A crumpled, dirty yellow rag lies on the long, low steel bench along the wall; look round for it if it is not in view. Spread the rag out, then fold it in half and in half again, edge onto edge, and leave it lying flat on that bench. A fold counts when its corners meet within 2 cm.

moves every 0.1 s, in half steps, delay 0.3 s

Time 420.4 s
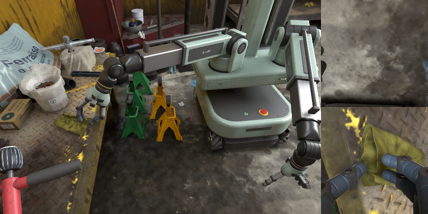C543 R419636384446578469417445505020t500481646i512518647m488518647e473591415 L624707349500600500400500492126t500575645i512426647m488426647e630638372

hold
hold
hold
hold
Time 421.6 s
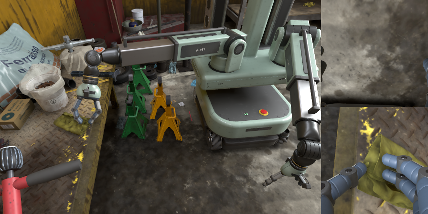C543 R417637383481579441407467486020t500481646i512518647m488518647e453591428 L624707349500600500400500492126t500575645i512426647m488426647e630638372

R500498500501492503500
R500498500501488505500i500495500m500494500
R500496500502484508500t500506500i500494500m500494500
R497496501503482511500t500505500i500495500m500494500
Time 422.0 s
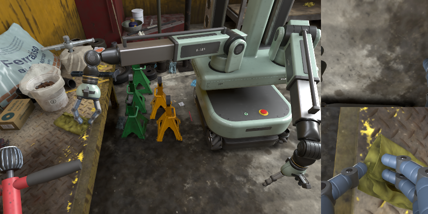C543 R417637383482579441407467485016t500483646i512516647m488516647e452591428 L624707349500600500400500492126t500575645i512426647m488426647e630638372

R497496501505480512500t500506500i500494500m500494500
R500496500505480512500t500506500i500494500m500494500
R500498500505482512500t500506500i500494500m500494500
R500498500501486510500t500506500i500494500m500494500
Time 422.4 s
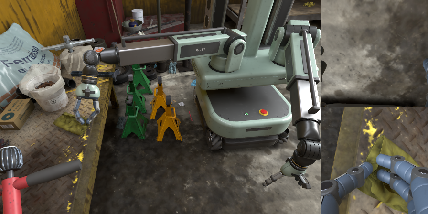C543 R417637383483579441410463476003t500490646i512510647m488509647e451591428 L624707349500600500400500492126t500575645i512426647m488426647e630638372

R500498500501490505500t500504499i500497499m500496499
R500498500501494503500t500506497i500496498m500494497
Rt500509496i500494497m500491496
hold
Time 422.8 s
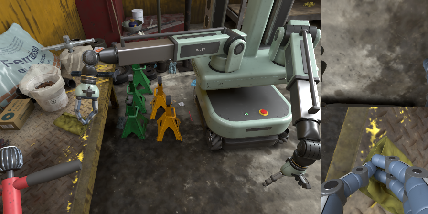C543 R417637383484579440415458467000t500494647i512504647m488506648e450591428 L624707349500600500400500492126t500575645i512426647m488426647e630638372

hold
R502494501
R502492501t500512494i500492497m500488495
R502490501t500518490i500487494m500483492
R501490498t500521488i500485493m500482491
